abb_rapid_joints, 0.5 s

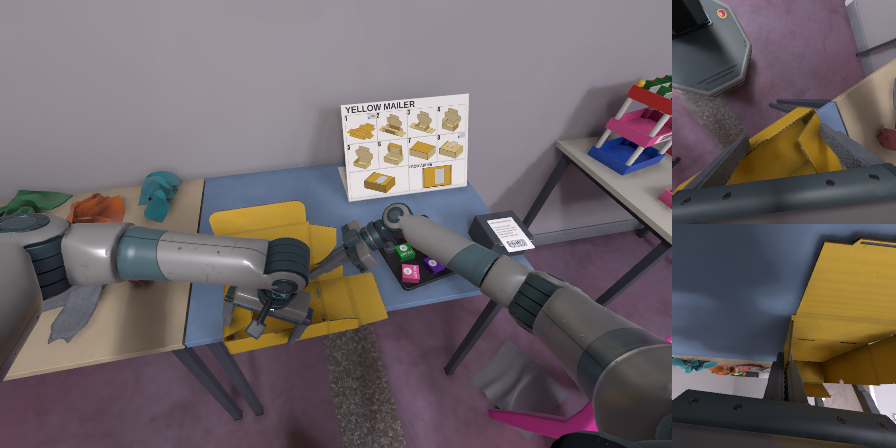R joints 38 30 -51 74 104 -62 105, 616 -60 823, -3 85 -52, -100 0 7, 2. L joints 73 16 -104 113 64 -99 80, 470 74 861, 12 31 -94, 34 88 33, 128. Torso joints 789. Base. Camera 132 -17 1515, 67 -15 -73, -21 -98 0
T_ROB_R: MoveAbsJ [38.4,29.9,-51.0,74.3,104.3,-62.3,105.4], vmax, fine, tool0;
T_ROB_R: g_MoveTo 2.4;
T_ROB_L: MoveAbsJ [73.2,15.6,-103.6,112.8,64.5,-99.2,80.1], vmax, fine, tool0;
T_ROB_L: g_MoveTo 128.0;
Set_torso [789.4];
Set_base [0.0,0.0,0.0];

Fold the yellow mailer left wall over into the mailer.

T_ROB_R: MoveAbsJ [38.3,30.0,-52.0,74.2,104.5,-61.3,105.4], vmax, fine, tool0;
T_ROB_R: g_MoveTo 0.0;
T_ROB_L: MoveAbsJ [71.4,16.0,-101.3,110.5,64.7,-92.7,78.6], vmax, fine, tool0;
Set_torso [787.8];
